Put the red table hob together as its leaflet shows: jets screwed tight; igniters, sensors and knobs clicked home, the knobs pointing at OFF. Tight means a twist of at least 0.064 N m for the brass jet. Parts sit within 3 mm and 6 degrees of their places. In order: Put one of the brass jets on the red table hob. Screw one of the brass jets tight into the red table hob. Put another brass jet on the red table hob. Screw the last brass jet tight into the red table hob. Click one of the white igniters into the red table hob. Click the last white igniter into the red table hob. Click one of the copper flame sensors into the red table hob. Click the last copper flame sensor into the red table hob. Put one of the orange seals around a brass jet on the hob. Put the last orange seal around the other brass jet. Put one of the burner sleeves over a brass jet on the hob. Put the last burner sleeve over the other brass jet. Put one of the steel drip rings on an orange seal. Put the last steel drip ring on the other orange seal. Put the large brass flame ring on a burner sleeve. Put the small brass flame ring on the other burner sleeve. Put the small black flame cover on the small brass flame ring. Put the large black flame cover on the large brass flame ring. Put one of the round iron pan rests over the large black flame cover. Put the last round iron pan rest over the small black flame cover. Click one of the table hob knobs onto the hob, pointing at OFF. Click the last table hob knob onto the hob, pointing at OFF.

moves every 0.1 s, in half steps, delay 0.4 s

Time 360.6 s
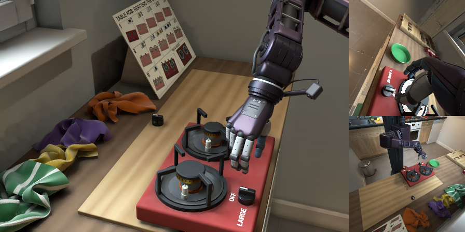C529 R536608401500600500436500423045t513511604i520568605m506568605r492534555l482533550e573544479

B478442501
B478442501
B478444500
B481450500
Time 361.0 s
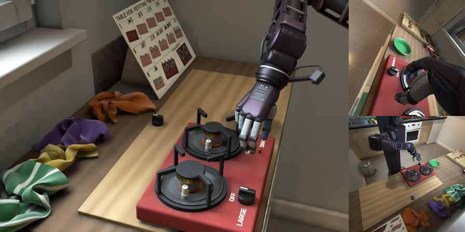C529 R543608419500600500436500423045t513511604i520568605m506568605r492534555l482533550e579545495

B484458500
B488469501
B493482500
B497493500
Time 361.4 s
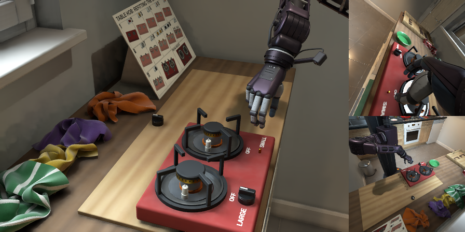C529 R552608443500600500436500423045t513511604i520568605m506568605r492534555l482533550e587545519

hold
hold
hold
hold
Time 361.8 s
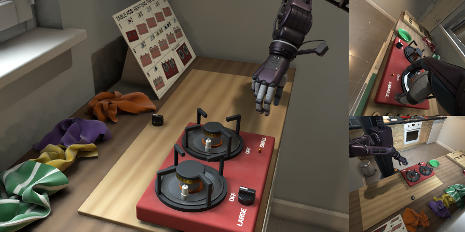C529 R557607454499600500436500423045t513511604i520568605m506568605r492534555l482533550e592544532

hold
hold
R496492501
R486488506500502500500t500498500i500501500m500501500
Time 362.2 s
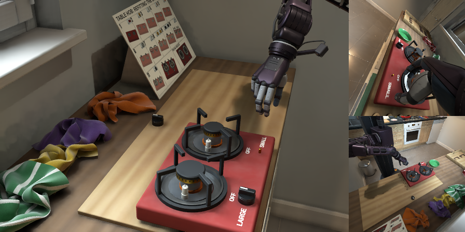C529 R556608454500600500436500423045t513511604i520568605m506568605r492534555l482533550e593545533

R467490519500506500500
R449496530500512500500
R428502542500518500500
R415504549500522500500
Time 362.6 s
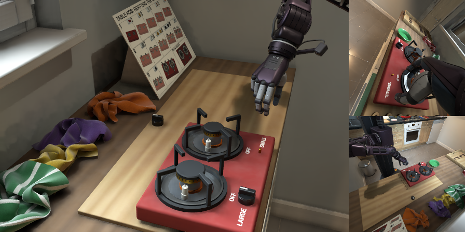C529 R556607454500600500436500423045t513511604i520568605m506568605r492534555l482533550e593544533

R406508552502526501500e490506493
R401508552502530501500e483504486
R404508551501534503500e480506483
R406510552501534503500e476512482
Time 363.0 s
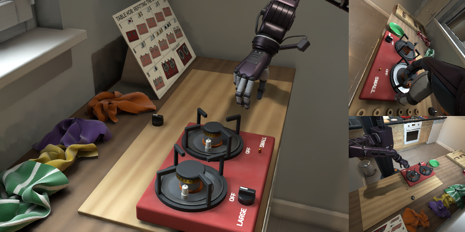C529 R544606461500600500430500429047t513509604i520569605m506569605r492534555l482533550e594545534

R410520551501534503500e472514476
R411532547500532500500e469520473
R414544546500530500500e462530467
R412550545501528503500e458536461
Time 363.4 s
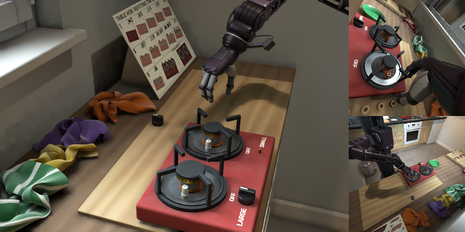C529 R525608472500600500417500445047t513509604i520569605m506569605r492534555l482533550e591547532

R413554543501526503500
R415552542501524503500
R425550539502520501500
R436546536501516503500
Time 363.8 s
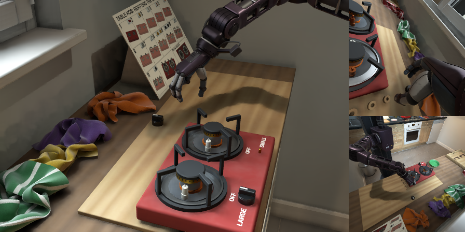C529 R508615482501600499407501463047t513509604i520569605m506569605r492534555l482533550e584551526

R456540526501510503500
R474530515
R490516505
R498506499
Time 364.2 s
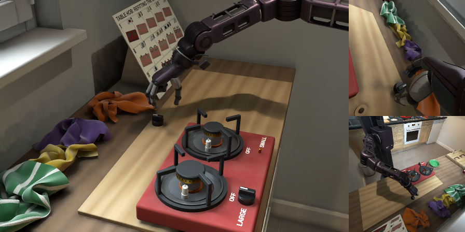C529 R492625491501600500403501478047t513509604i520569605m506569605r492534555l482533550e576561518

hold
hold
hold
hold
